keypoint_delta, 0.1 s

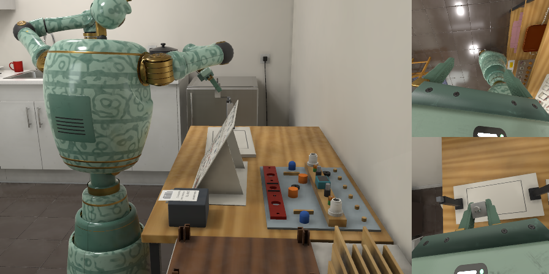R 55 356 2004, 58 81 2, 4 -1 -100, 24. L -539 241 2045, 0 100 0, 92 0 -38, 110. Base. Camera 609, 0 28 96, 100 2 0

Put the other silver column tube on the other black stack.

R500500500501499476499500524 L500500500 B523508500
